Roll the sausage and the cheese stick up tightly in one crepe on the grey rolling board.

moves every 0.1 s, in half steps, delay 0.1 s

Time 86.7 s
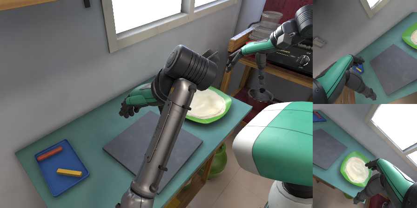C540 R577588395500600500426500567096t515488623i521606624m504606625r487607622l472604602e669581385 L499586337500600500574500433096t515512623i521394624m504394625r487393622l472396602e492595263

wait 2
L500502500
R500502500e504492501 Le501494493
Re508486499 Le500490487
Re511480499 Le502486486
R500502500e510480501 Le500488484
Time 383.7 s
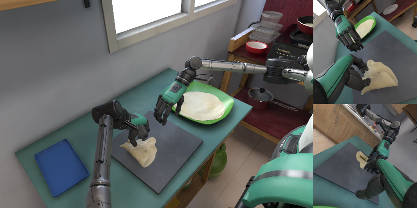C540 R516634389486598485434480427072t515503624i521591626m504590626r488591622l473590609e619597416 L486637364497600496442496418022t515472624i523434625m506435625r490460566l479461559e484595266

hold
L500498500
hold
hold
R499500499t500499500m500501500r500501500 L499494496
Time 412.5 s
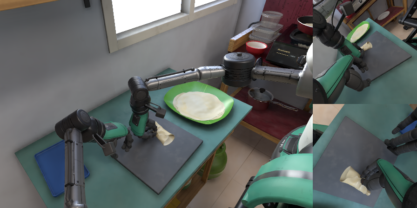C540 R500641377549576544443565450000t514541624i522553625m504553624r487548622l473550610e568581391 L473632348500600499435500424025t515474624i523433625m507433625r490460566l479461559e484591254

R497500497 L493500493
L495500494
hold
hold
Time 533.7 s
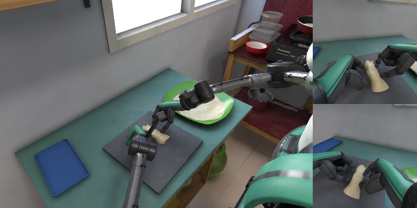C540 R504640382465584459425501566010t515529624i516565625m507543573r490540565l479539558e621601415 L496643372541579546575499434012t515472625i516432625m506457573r490460565l478461558e490602248

L495498494t500504500i499499501m500499501r500500501l501500501
L496496496
L497496497
L497494497m500500501
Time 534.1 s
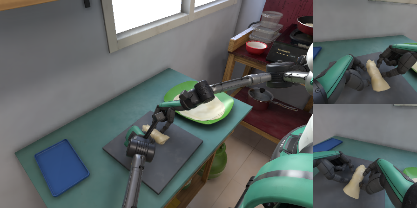C540 R504640382465584459425501566010t515529624i516565625m507543573r490540565l479539558e621601415 L495643371541579546575499434016t515475625i515431626m506456574r490460566l479461559e490602247

L497494497
hold
hold
hold
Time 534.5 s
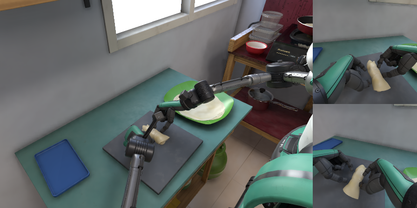C540 R504640382465584459425501566010t515529624i516565625m507543573r490540565l479539558e621601415 L494642370541579546575499434017t515476625i515431626m506457574r490460566l479461559e490601247

hold
L500498500
hold
hold
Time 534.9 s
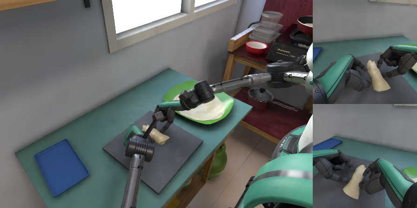C540 R504640382465584459425501566010t515529624i516565625m507543573r490540565l479539558e621601415 L494642370541579546575499434017t515476625i515431626m506457574r490460566l479461559e490601247

hold
hold
hold
hold
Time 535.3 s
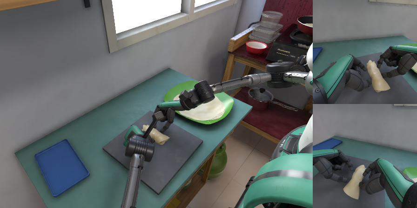C540 R504640382465584459425501566010t515529624i516565625m507543573r490540565l479539558e621601415 L494642370541579546575499434017t515476625i515431626m506457574r490460566l479461559e490601247

hold
hold
L500500500
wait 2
R501500501
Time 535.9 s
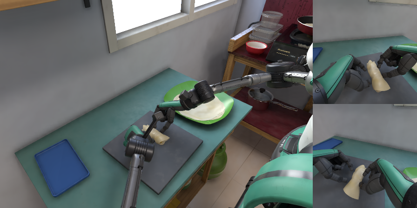C540 R504640382465584459425501566010t515529624i516565625m507543573r490540565l479539558e621601415 L494642370541579546575499434017t515476625i515431626m506457574r490460566l479461559e490601247

R501498501
R503496503
R503496503t500496500i499505500m499500501r500500501l500500501
R504494504
